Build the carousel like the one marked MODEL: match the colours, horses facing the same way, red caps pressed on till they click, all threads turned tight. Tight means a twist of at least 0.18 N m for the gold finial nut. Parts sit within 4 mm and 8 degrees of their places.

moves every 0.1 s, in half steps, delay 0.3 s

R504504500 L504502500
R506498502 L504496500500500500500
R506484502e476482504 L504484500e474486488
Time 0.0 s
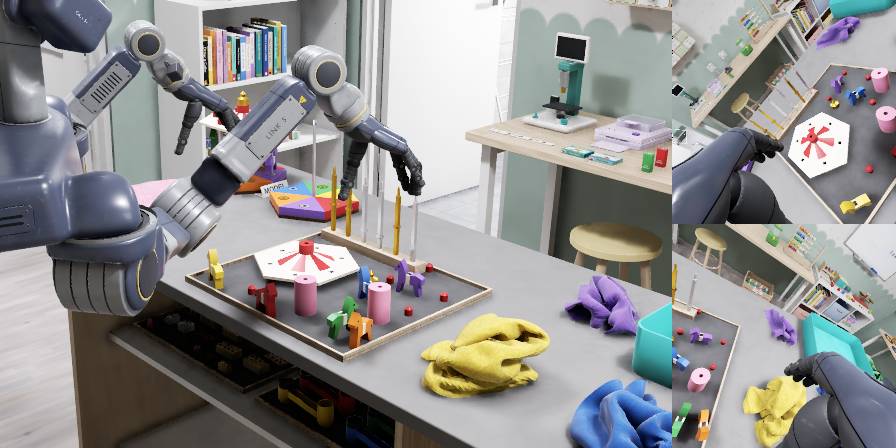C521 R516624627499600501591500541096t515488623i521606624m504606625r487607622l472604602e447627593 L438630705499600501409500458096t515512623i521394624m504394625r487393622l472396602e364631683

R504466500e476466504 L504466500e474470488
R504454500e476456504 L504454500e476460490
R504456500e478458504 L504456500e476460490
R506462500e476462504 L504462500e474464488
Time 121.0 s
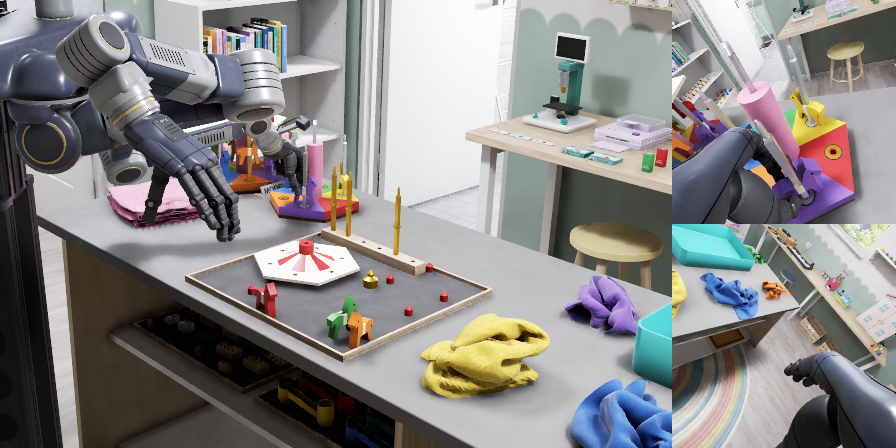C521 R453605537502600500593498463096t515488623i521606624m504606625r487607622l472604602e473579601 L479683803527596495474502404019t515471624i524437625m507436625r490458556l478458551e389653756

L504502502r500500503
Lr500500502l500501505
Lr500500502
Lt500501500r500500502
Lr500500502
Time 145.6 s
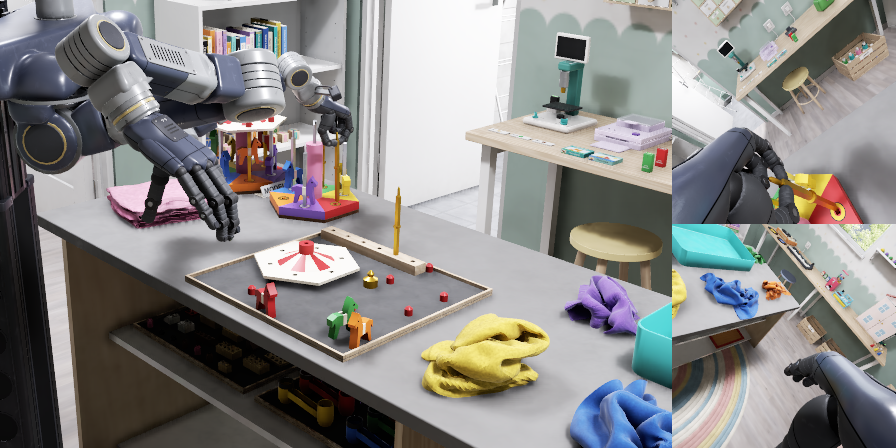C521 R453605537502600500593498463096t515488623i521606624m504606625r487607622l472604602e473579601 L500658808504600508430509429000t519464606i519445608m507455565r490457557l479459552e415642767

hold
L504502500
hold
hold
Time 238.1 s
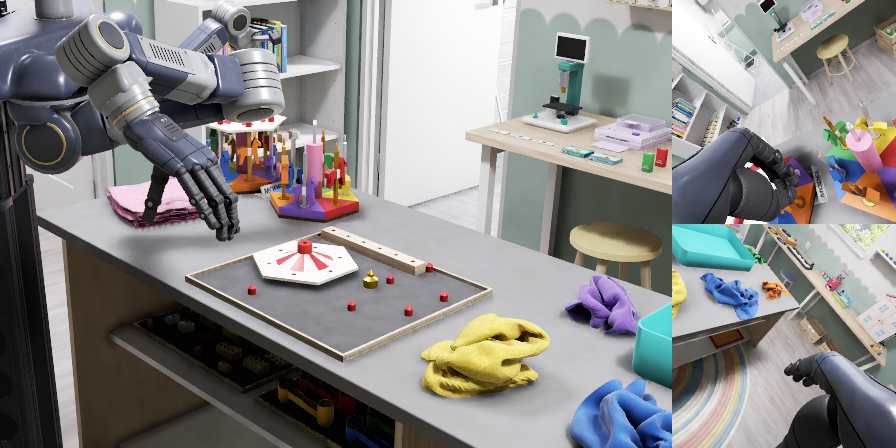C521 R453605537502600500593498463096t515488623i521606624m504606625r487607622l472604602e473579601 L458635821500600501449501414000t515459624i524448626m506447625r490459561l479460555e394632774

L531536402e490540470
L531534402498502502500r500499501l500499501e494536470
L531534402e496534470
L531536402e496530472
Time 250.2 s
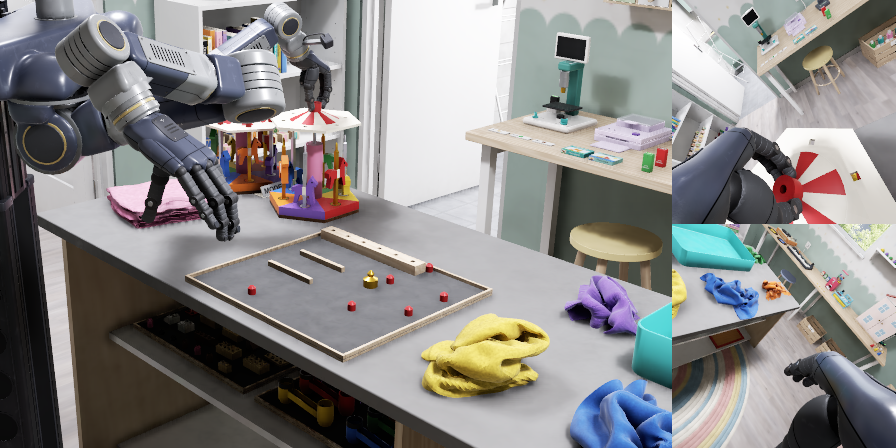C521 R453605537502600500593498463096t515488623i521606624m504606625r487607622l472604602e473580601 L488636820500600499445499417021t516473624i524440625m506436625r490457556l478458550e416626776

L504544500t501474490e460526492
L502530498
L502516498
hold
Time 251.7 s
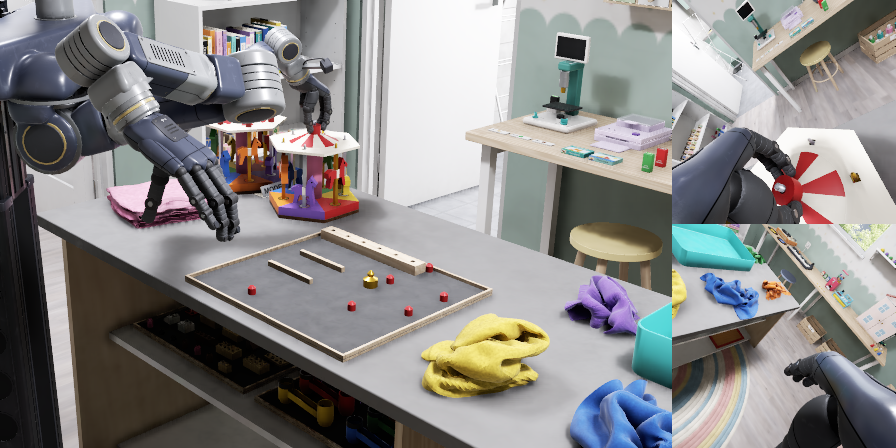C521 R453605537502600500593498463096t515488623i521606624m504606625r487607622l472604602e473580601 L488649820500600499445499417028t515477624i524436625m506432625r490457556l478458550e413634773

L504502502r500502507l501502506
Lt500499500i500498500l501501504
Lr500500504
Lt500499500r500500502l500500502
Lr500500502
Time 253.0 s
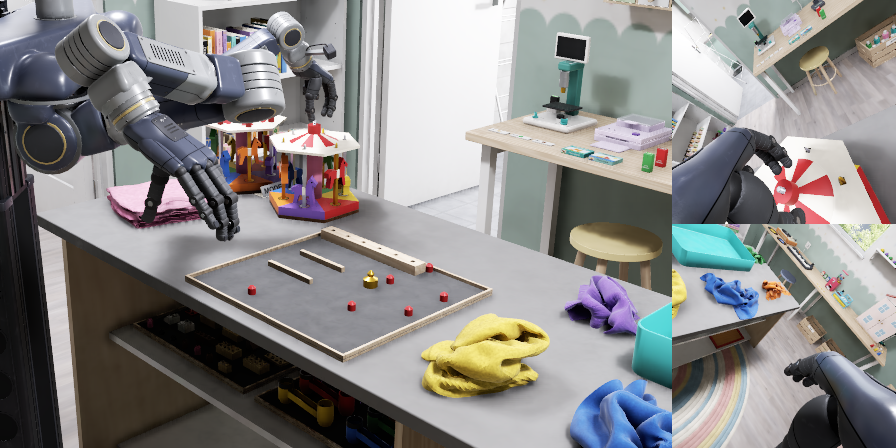C521 R453605537502600500593498463096t515488623i521606624m504606625r487607622l472604602e473579601 L491639812501600499444500417045t515484624i524423625m506423625r490460566l478460559e416630774

L539540404502502498500t500498500i500502500m500502500r500500501l500499500e496536480
L539540404t500497500e502532478
L537540404i500499500m500500501r500500501e506530476
L537540402502500500500t501488497i499505498m500504498r500499498l500500499e508528476
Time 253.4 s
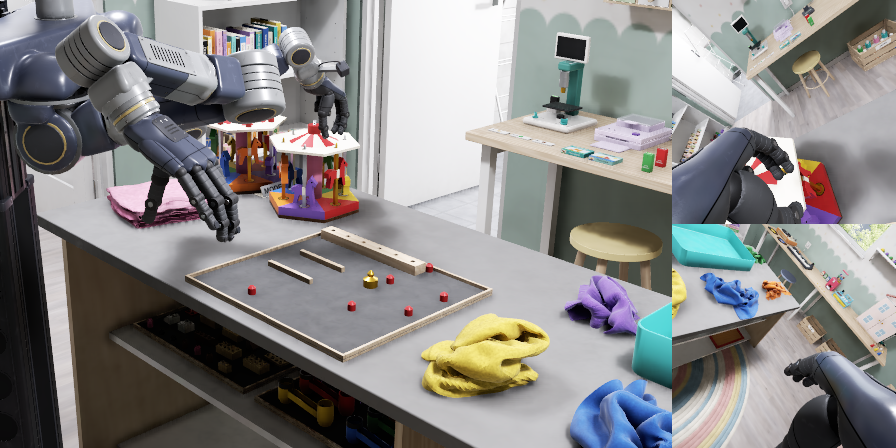C521 R453605537502600500593498463096t515488623i521606624m504606625r487607622l472604602e473580601 L498646791502600501444502417029t515475624i524431625m506431625r490460565l479461559e420636770

L539540402t500498500i500501500m500501500r500500499l500501500e512524476
L539540404502502498500t500495499i500504500m500504499l500501499e514522476
L537540404t501489497i499507499m500507498r500500498l500500498e516522474
L537540402t500499500i500501500m500501500r500500501l501500500e522518470
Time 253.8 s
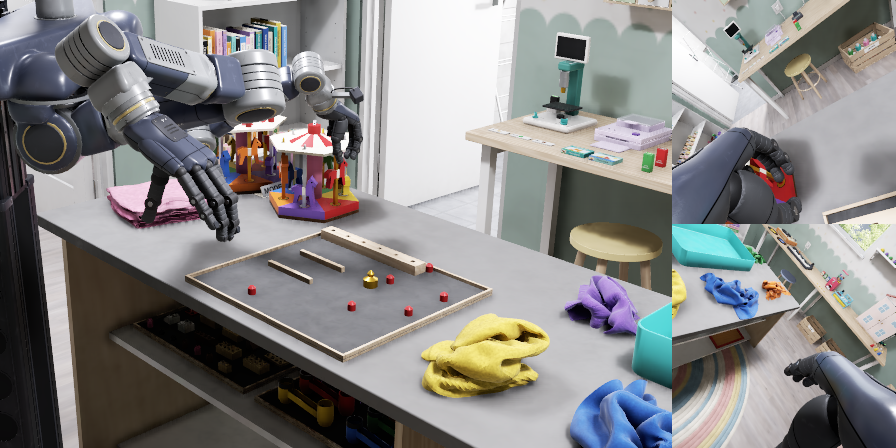C521 R453605537502600500593498463096t515488623i521606624m504606625r487607622l472604602e473579601 L506654769502600503444504417020t516469623i523435624m506434624r490460565l479460559e427641764

L539540402500502500500t499505502i500497501m500497502l500500501e524516468
L539540404502502498500m500495502e526514466
L539542404m500497501e528512464
L539542402502500500500e530508460
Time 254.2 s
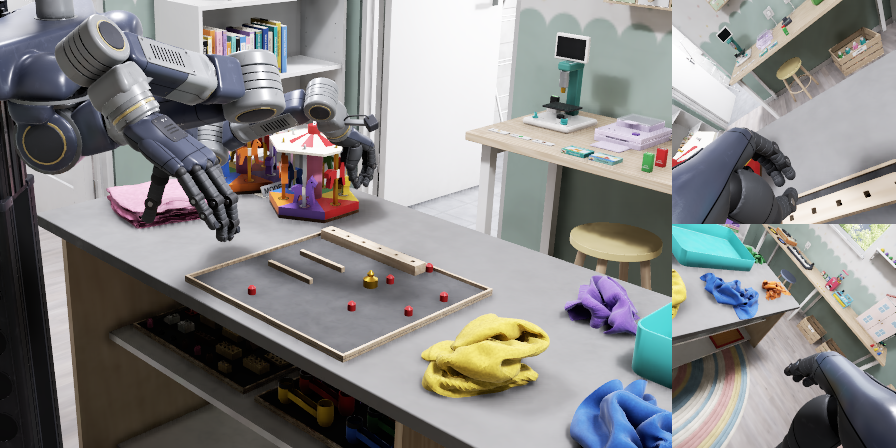C521 R453605537502600500593498463096t515488623i521606624m504606625r487607622l472604602e473579601 L514662747503600504443505418010t516464622i523439624m506439624r490460565l479461558e436644757

L539540402e530506456
L539542402502502498500e531506454
L537546410e524508456
L533556422e514510460
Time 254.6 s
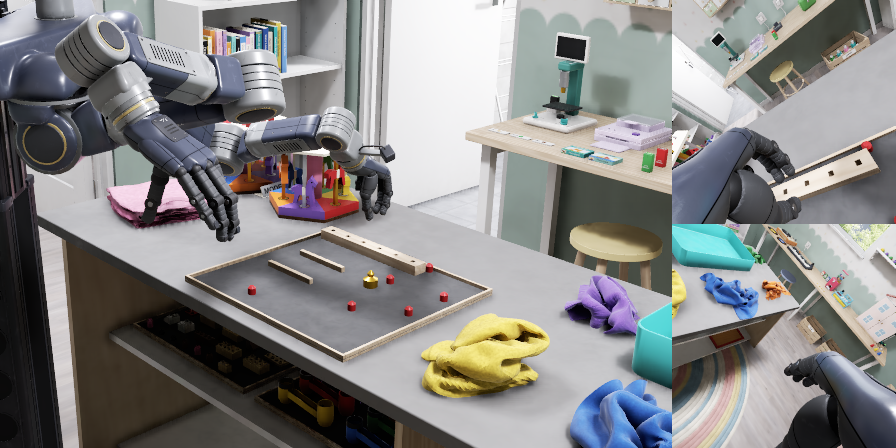C521 R453605537502600500593498463096t515488623i521606624m504606625r487607622l472604602e473579601 L521671726503600506443507418022t515472625i524435626m506434625r490460566l478461560e446645746

L525560444e500512472
L514558470
L508544490
L506522498502502498500
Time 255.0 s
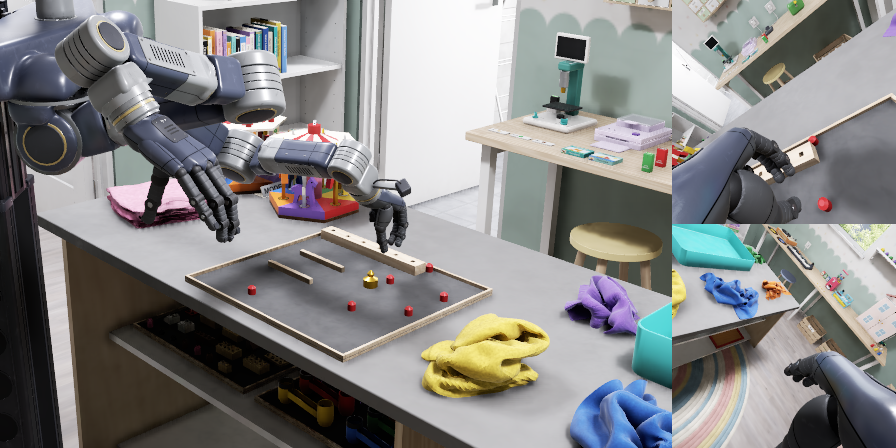C521 R453605536502600500593498463096t515488623i521606624m504606625r487607622l472604602e473579601 L528681707504600507442508419022t515472625i524435626m506434625r490460566l478461560e455645734

hold
L506504500500500500500
hold
L504514498
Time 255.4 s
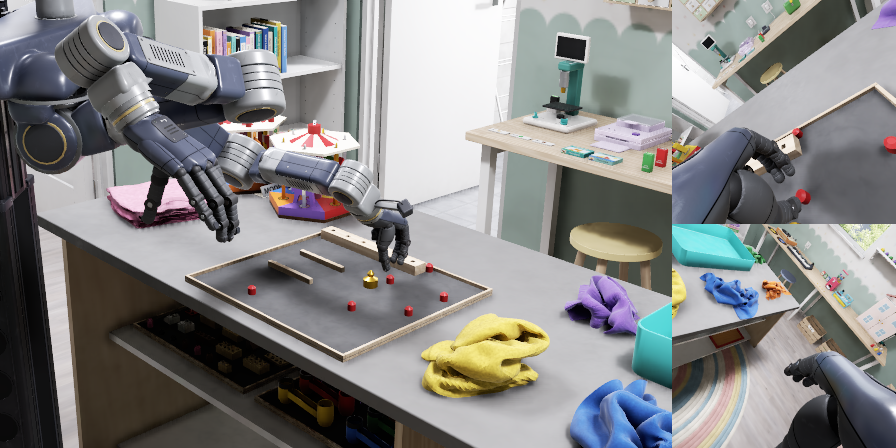C521 R453605537502600500593498463096t515488623i521606624m504606625r487607622l472604602e473579601 L529688705505600507442509419022t515472625i524435626m506434625r490460566l478461560e455647730

L502532498500500502500
L502542500t500493500i500506500m500505500
L504540500
L504530500i500506500m500505500
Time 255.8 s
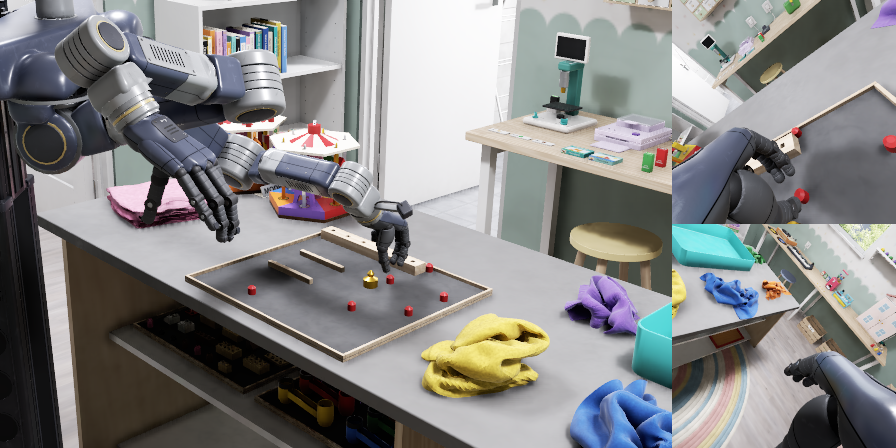C521 R453605536502600500593498463096t515488623i521606624m504606625r487607622l472604602e473579601 L529690705505600507442509419022t515472625i524435626m506434625r490460566l478461560e455647730

L504516500500500500500t500494500i500506500m500505500
L506508500t500499500i500506500m500505500
Lt500496499i500502499m500502499r500500499
Lt501491497i499503498m500502498r500500497l501499498
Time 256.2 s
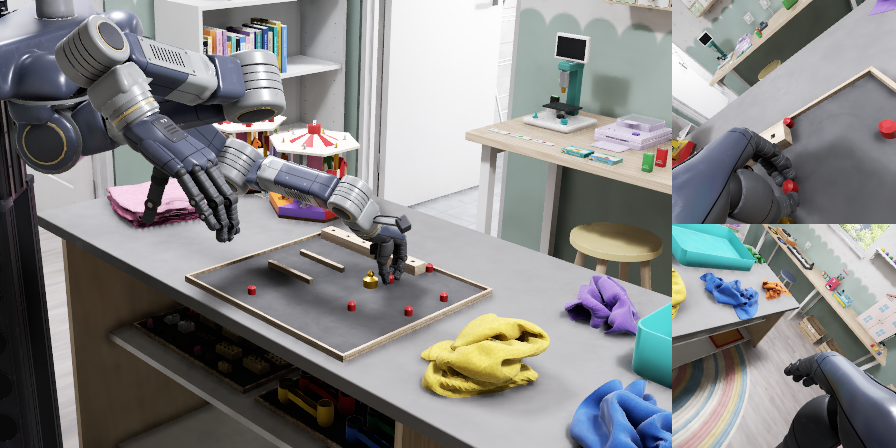C521 R453605536502600500593498463096t515488623i521606624m504606625r487607622l472604602e473579601 L528696705505600507442508419011t515466625i524440626m506439626r490460566l478461560e453649729

hold
Lt501490497i499505499m500504499r500500497l501500497
L504494500m500505499r500500497l500500498
L504472500
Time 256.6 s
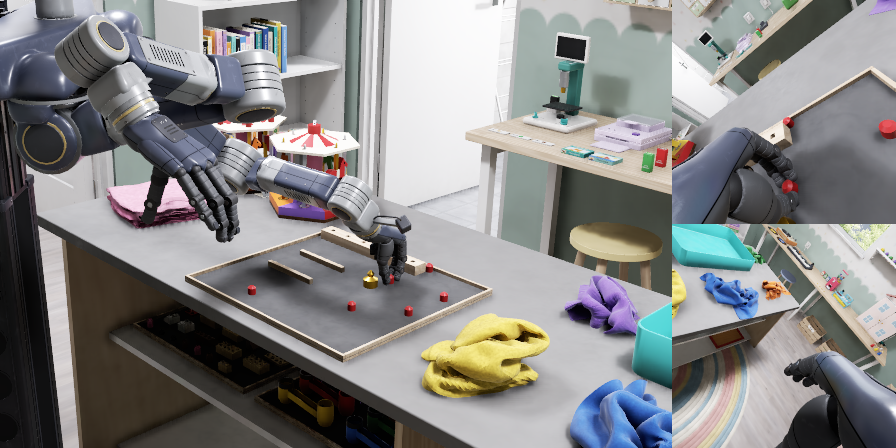C521 R453605536502600500593498463096t515488623i521606624m504606625r487607622l472604602e473579601 L528696705505600507442508419009t515465625i524442626m506440625r490460565l479461559e453649729

L504446504m500505498r500500497l500500498e496492530
L504426510e502484534
L498424530i499505498r500499497l500499498e492488542
L489436558e471498558
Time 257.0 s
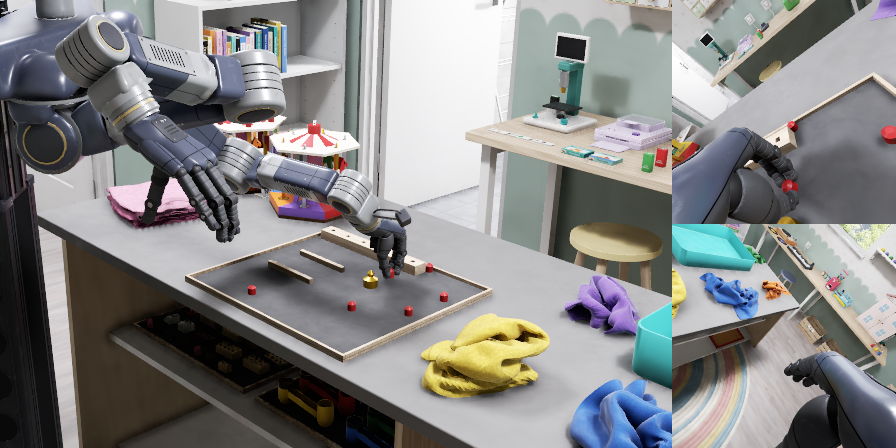C521 R453605536502600500593498463096t515488623i521606624m504606625r487607622l472604602e473579601 L528691705505600507442508419008t515464624i524442626m506440626r490460561l479460556e454649729

L483450580e457504568
L481460592r499499499l500499498e447506567
L479464594e443504565
L479466594e441502561
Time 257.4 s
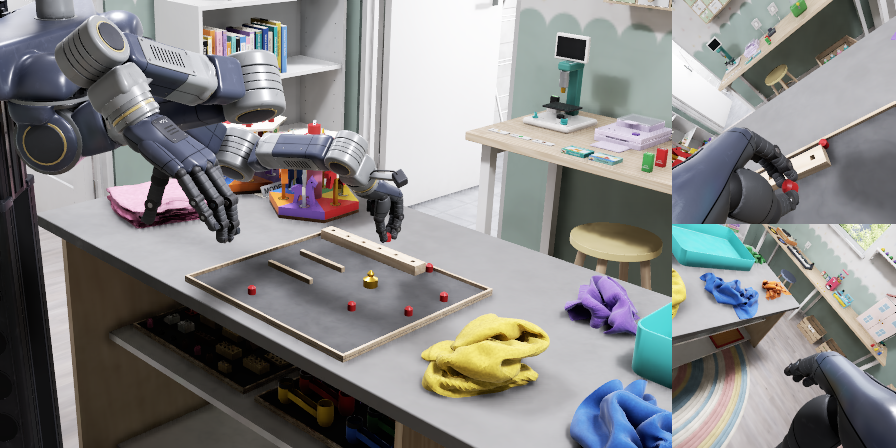C521 R453605536502600500593498463096t515488623i521606624m504606625r487607622l472604602e473579601 L526675714505600507442509419008t515464625i524442626m507441626r491459559l478459554e454645736

L481466594e441500557
L481466594e441498553
L479466594e441496551
L479466594e441494547
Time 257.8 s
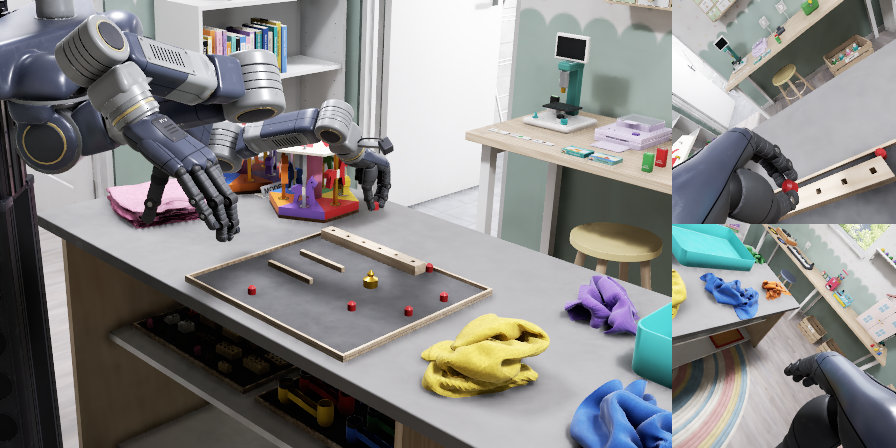C521 R453605537502600500593498463096t515488623i521606624m504606625r487607622l472604602e473579601 L520666736505600507442508419008t515464625i524442626m507441626r490458558l478459552e445645749

L481464594e442492543
L481464594e442488539
L479466592e442488537
L479466594e444486535
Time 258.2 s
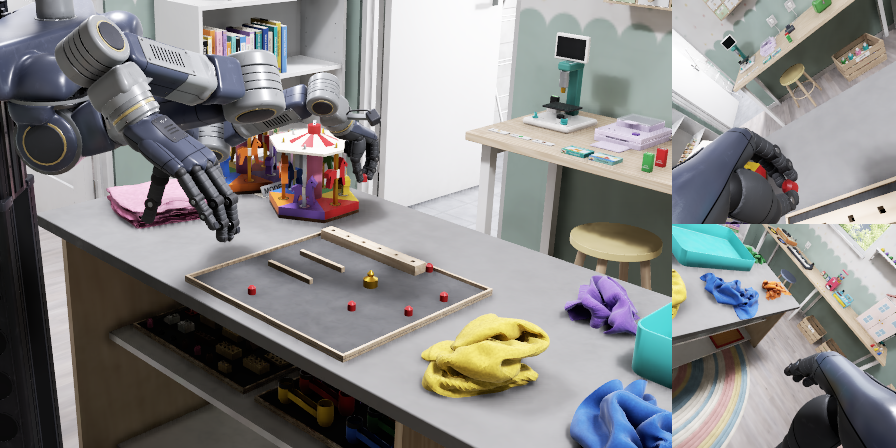C521 R453605537502600500593498463096t515488623i521606624m504606625r487607622l472604602e473579601 L514657757505600507442508419008t515464625i524442626m507441626r490458558l478459552e436643758

L479464594e446484533
L479464594e448482531
L479466594e450480529
L479466596500498500500e452478527
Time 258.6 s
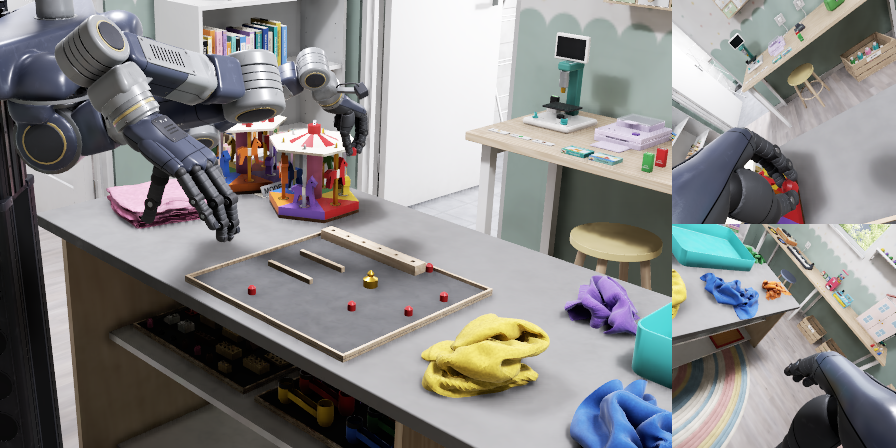C521 R453605537502600500593498463096t515488623i521606624m504606625r487607622l472604602e473579601 L508648778505600507442508419008t515464625i524442626m507441626r490458558l478459552e428639766

L479474598e452480525
L479486598
L477494600
L477500602
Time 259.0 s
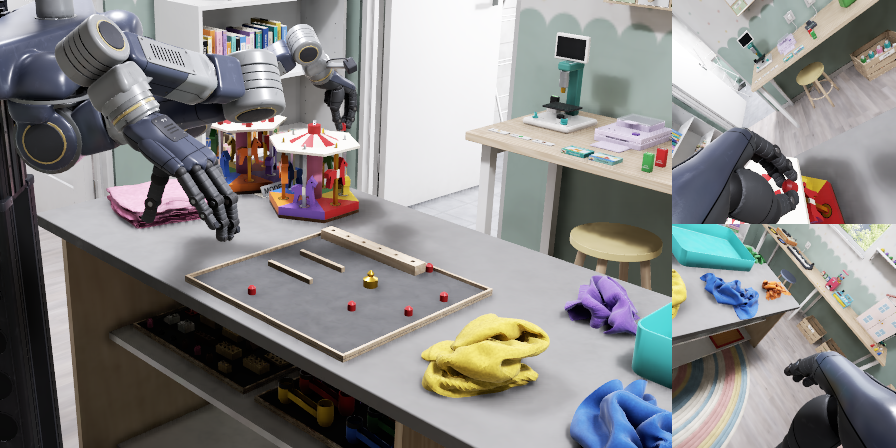C521 R453605537502600500593498463096t515488623i521606624m504606625r487607622l472604602e473579601 L503640799504600507442508419008t515464625i524442626m507441626r490458558l478459552e423633771

L477504598
L479504592e462482516
L483504580e464480516
L489504560
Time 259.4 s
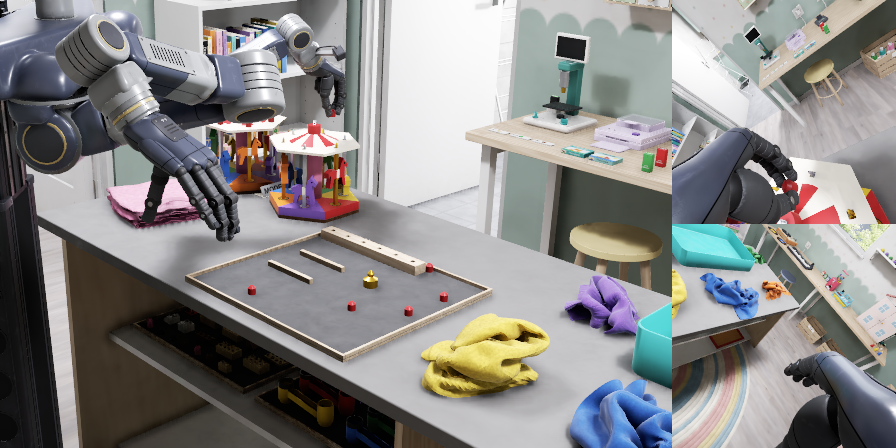C521 R453605537502600500593498463096t515488623i521606624m504606625r487607622l472604602e473579601 L496639822504600506442508419008t515464625i524442626m507441626r490458558l478459552e419629775

L496504538
L500504516
hold
hold
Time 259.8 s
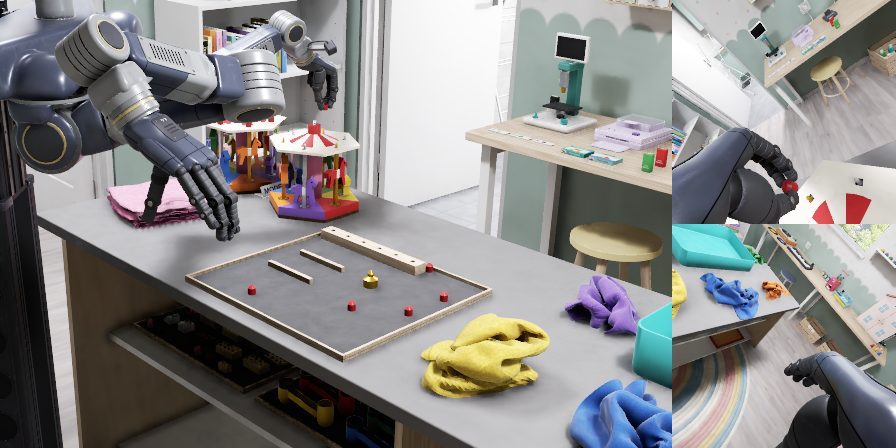C521 R453605537502600500593498463096t515488623i521606624m504606625r487607622l472604602e473579601 L492639838504600506443508419008t515464625i524442626m507441626r490458558l478459552e418623777

L504518498
L504536500
L504542500
L502540500
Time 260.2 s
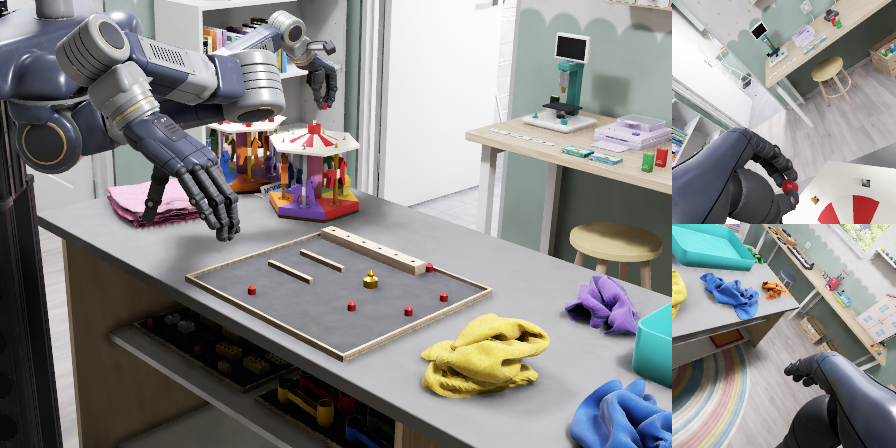C521 R453605537502600500593498463096t515488623i521606624m504606625r487607622l472604602e473579601 L492640838505600507443508419008t515464625i524442626m507441626r490458558l478459552e418623777

L502542500
L504542500
L504532500
L504520500
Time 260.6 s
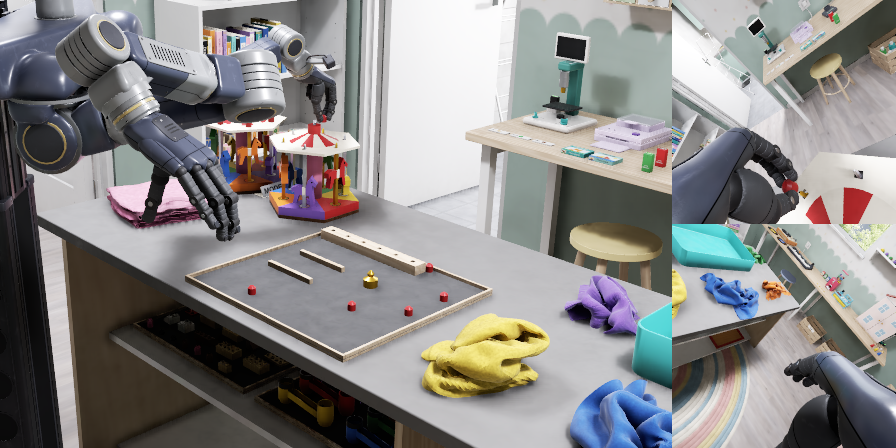C521 R453605537502600500593498463096t515488623i521606624m504606625r487607622l472604602e473579601 L492649838505600507443508419008t515464625i524442626m507441626r490458558l478459552e417628775

hold
hold
hold
L504502502500498500500t501494498i499504499
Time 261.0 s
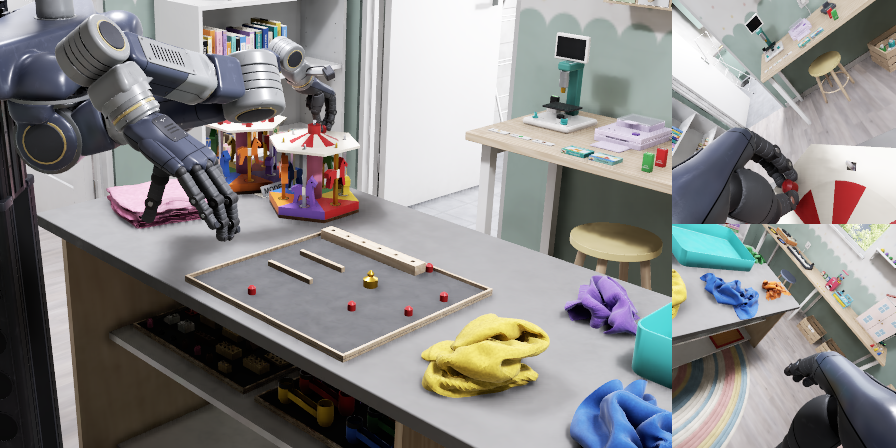C521 R453605537502600500593498463096t515488623i521606624m504606625r487607622l472604602e473579601 L492654838505600507443508419008t515464625i524443626m507441626r490458558l478459552e416631774

L504502502500494500500t500498500i500501500m500501500
Lt500501500i500499500m500499500
L504500500t500502500i500498500m500497500
L504486500500504500500t500503500i500496500m500496500
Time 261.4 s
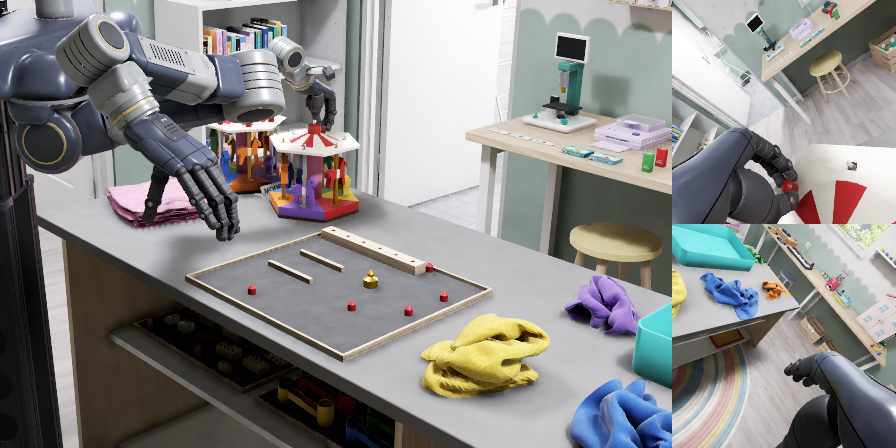C521 R453605537502600500593498463096t515488623i521606624m504606625r487607622l472604602e473579601 L492654838505600507444508418008t515465625i524442626m507441626r490458558l478459552e416631774

L504474500500506500500t500496499i499503499m500502499r500501508l501502507
L504482500500504500500t500491498i499506499m500506499r500501507l501502506
L504498500t501489497i499507498m499507498r500500502l501501502
L504504500t500501500i500501500m499500500r500500503l500500503
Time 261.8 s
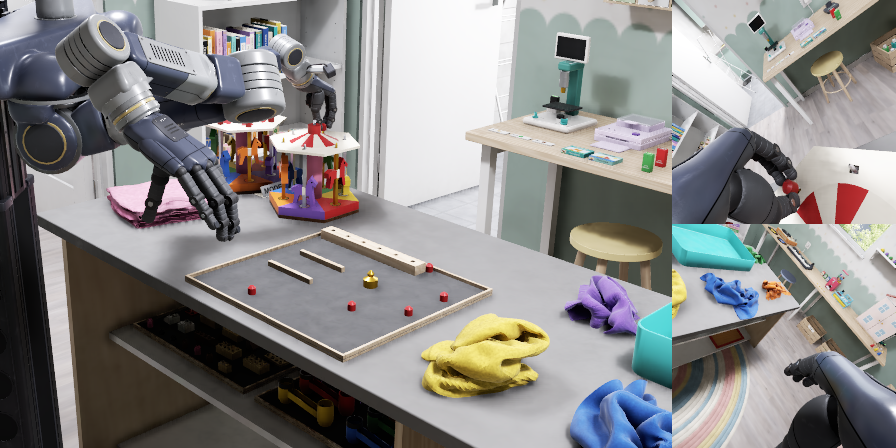C521 R453605537502600500593498463096t515488623i521606624m504606625r487607622l472604602e473579601 L492652839505600507443509418014t515467625i524440626m507438626r490458558l478459552e417630774

Lt500499500i500501500m500500499r500500501l500500501
Lt499504502i500498501m500500501r500501503l500501503
Lt500499500i500501500m500501500l500500501
L504504500t500500501i500502500m500501501r500500501
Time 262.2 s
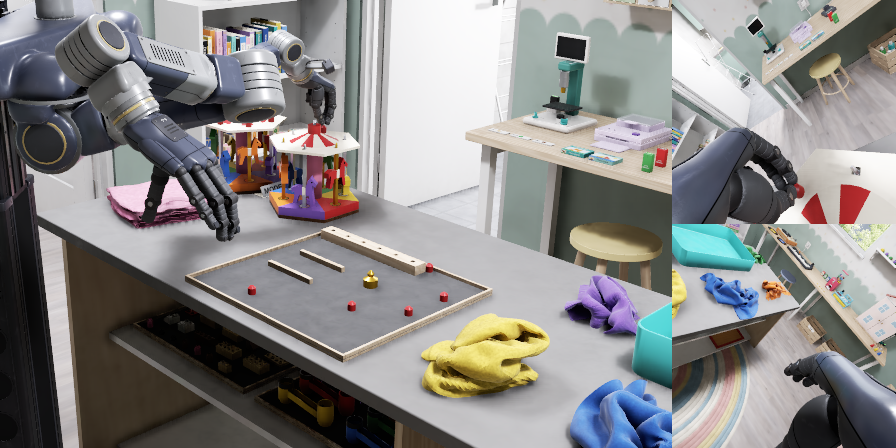C521 R453605537502600500593498463096t515488623i521606624m504606625r487607622l472604602e473579601 L492650838505600507442509419001t515460623i523445625m506443624r490460564l479461558e417630775

L504516500t500496500i500504500m500504500e464510502
L502530500i500504500
L500542498i500502500m500501500
L502558496t500494498i499502499m500504498r500500499l500500499
L502560498r500500498
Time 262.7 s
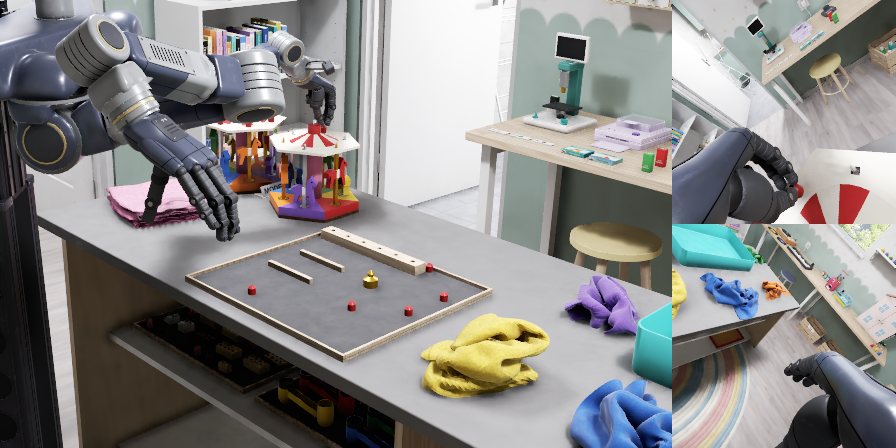C521 R453605537502600500593498463096t515488623i521606624m504606625r487607622l472604602e473580601 L492652838505600507442509419000t515461624i524447625m506444625r490460566l478461560e416630775

Li499503498l501500498
Lm500505498
hold
hold
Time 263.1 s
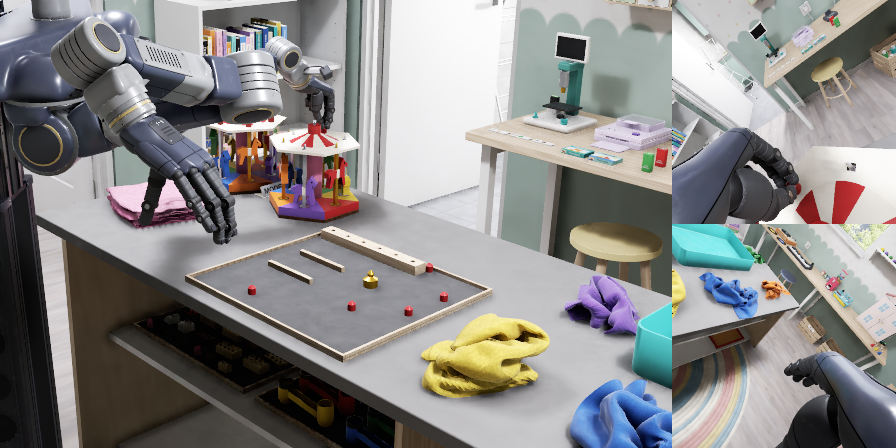C521 R452606535502600500593498463096t515488623i521606624m504606625r487607622l472604602e473580601 L491653837507599510442512419000t515458624i524446626m506442626r490460565l478461559e415632774

hold
L502530504i499503499m500504499
L504508506t500499500i500501500m500502500
L506502508t500501500i500499500m500499500
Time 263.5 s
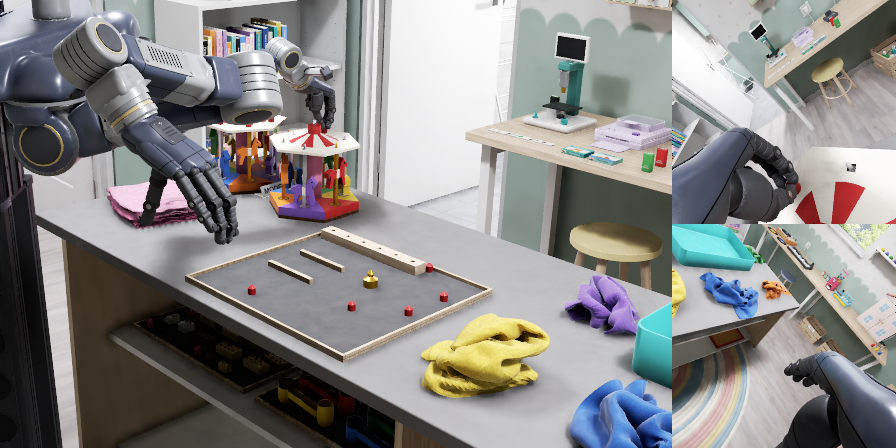C521 R453606536502600500593498463096t515488623i521606624m504606625r487607622l472604602e473580602 L492653838507599510442513419000t515458623i524446625m506441626r490460564l479461558e415632774

L504500504500500504500t500502500i500498500m500497500
L502502498506498510500t500503500i500496500m500496500
L506504496512498518500t500504500i500495500m500495500
L510512498516498520500t500513500i500488500m500492499r500500501l500500501
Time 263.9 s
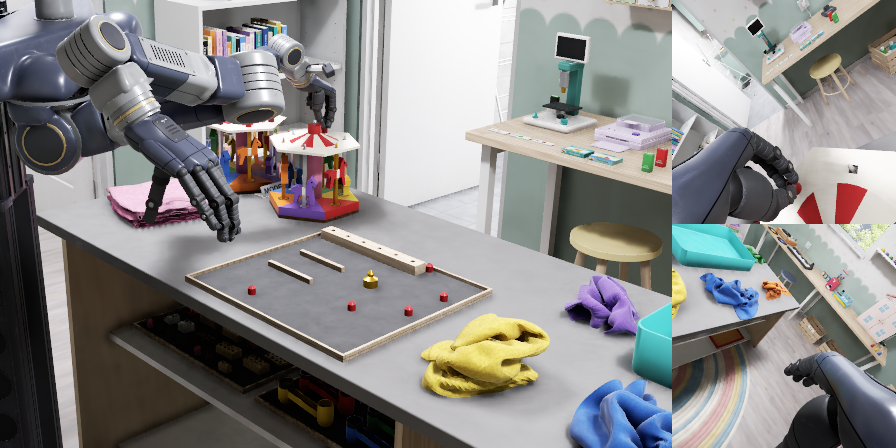C521 R454605537501600499593498463096t515488623i521606624m504606625r487607622l472604602e473580601 L492652838505600507442509419000t515459624i524445625m506441626r490460564l479461558e416630774

L510520498516498520500t500501501i500501500m500506499r500500502l500500502
L506516500508498514500t500497500i499505500m500506499
Lt500495500i499505500m500505500
Lt500499500i499506500
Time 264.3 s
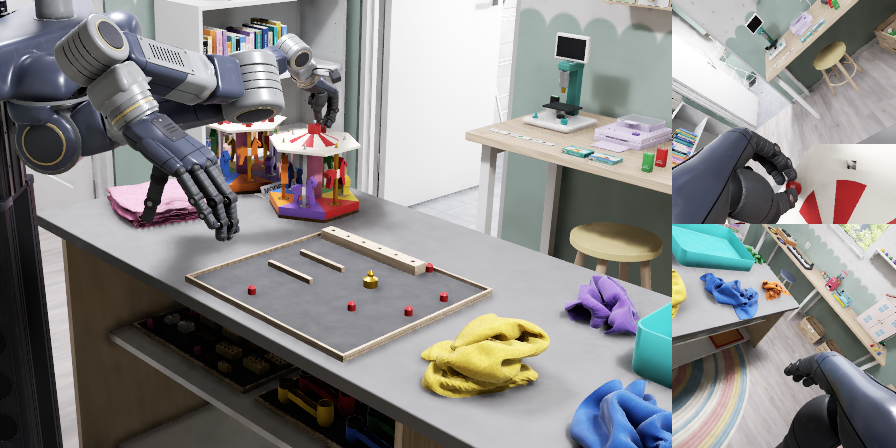C521 R453605537502600500593498463096t515488623i521606624m504606625r487607622l472604602e473579601 L492653838494599516442509419011t515464624i524439625m506436626r490460564l479461558e419629774

Lt500496499i500502499m500502499
Lt501491497i499504498m500505498r500500498l500500498
Lt501491497i499502498r500500497
Lt501493498i499502499m500504499l501500497
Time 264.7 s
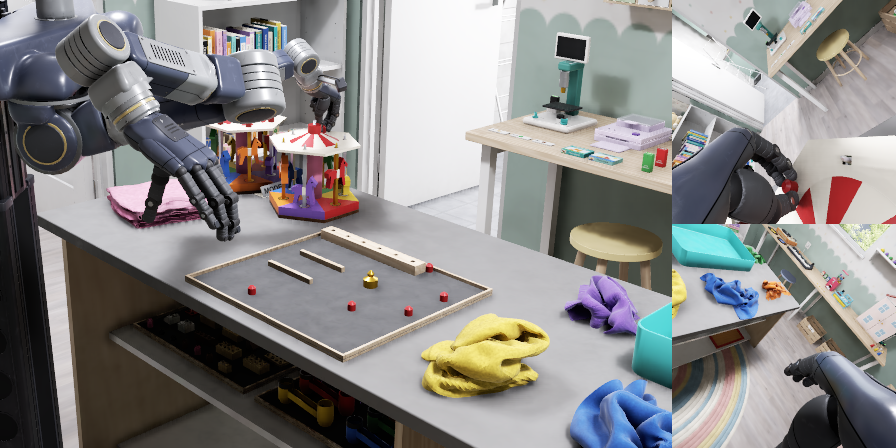C521 R453605537502600500593498463096t515488623i521606624m504606625r487607622l472604602e473579601 L492655838488597519443508419010t515465625i524442626m506439626r490460566l479461560e420629774

L504496500r500500497
L504488500r500500497l501500498e466498508
L504484500l500500498e466494510
L504486500r500499498
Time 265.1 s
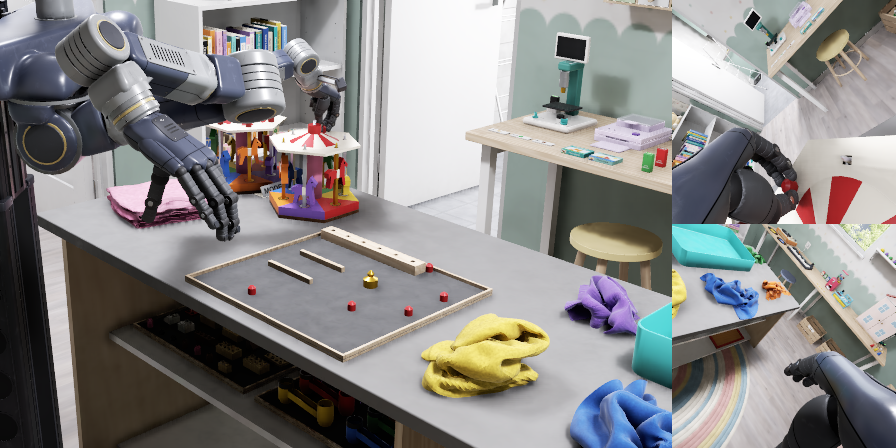C521 R453605537502600500593498463096t515488623i521606624m504606625r487607622l472604602e473579601 L492655838488597519442508419008t515464624i524442625m506440625r490460564l479461558e420629774

L506492500l500499498
L506498500r500499499
Lt500493498m500504498r500499498
hold
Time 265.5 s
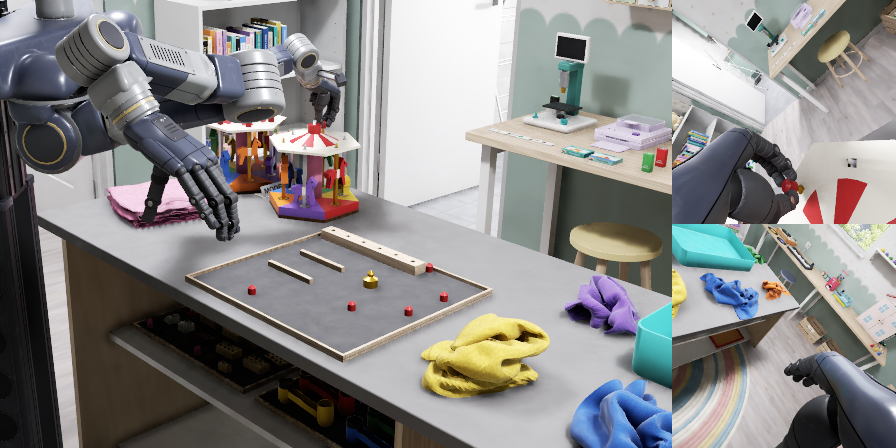C521 R453605537502600500593498463096t515488623i521606624m504606625r487607622l472604602e473579601 L492651838488597519442509419008t515464624i524442625m506440626r490460561l479461555e420627775

Li500504499
L504510500
L504520500l500499499
L504520500i499503499
L504516500t500492498
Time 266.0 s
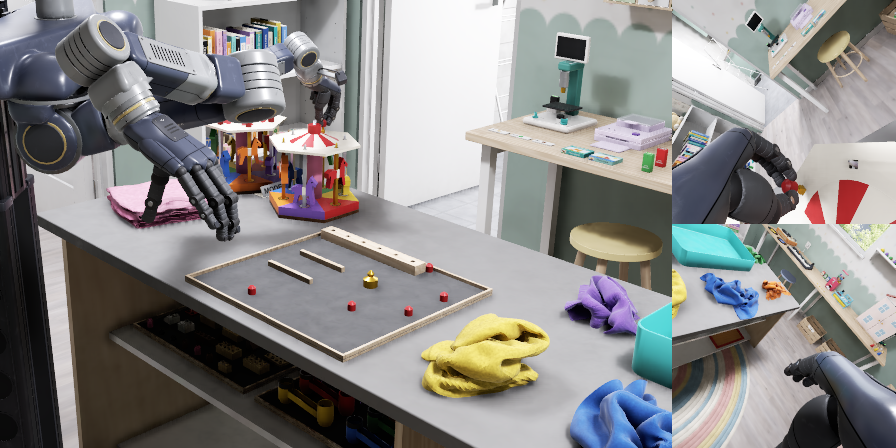C521 R453605537502600500593498463096t515488623i521606624m504606625r487607622l472604602e473579601 L492651838488597519442509419008t515464624i524442625m506440625r490459559l479460554e420626775

Lr500499499
hold
hold
Lt500496499i500502500m500503499
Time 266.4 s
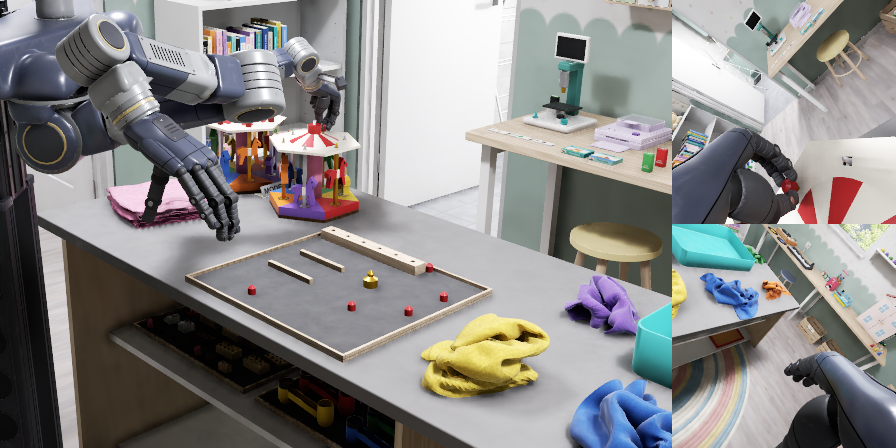C521 R453605537502600500593498463096t515488623i521606624m504606625r487607622l472604602e473579601 L492654838488597519442508419008t515464624i524442625m506440625r490458558l478459553e420628774

Lt500499500i500501500m500501500
Lt500501500i500499500m500499500r500501500
Lt500503500i500497500m500497500
Lt500503500i500496500m500496500
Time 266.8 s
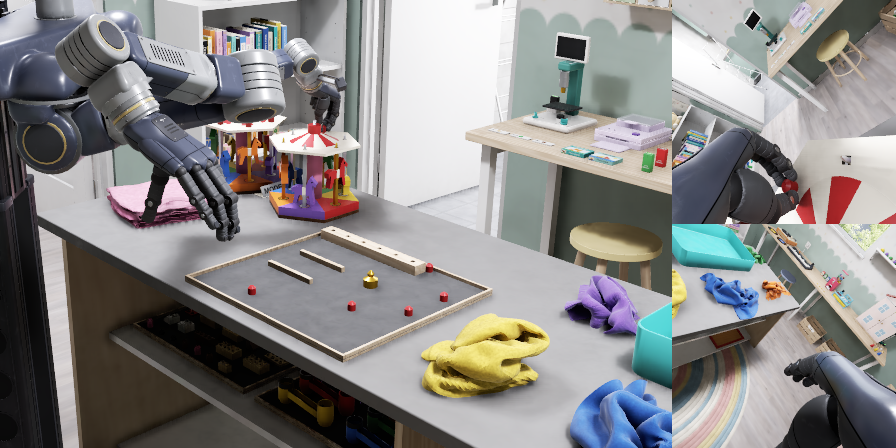C521 R453605537502600500593498463096t515488623i521606624m504606625r487607622l472604602e473579601 L492654838488597519442509419008t515464625i524442626m506440626r490458558l478459553e420628774

hold
Lt500502500m500500499r500500502l500500502
Lm500502500r500500504
L504500500t500502500i500498500m500500499r500501503l501503503
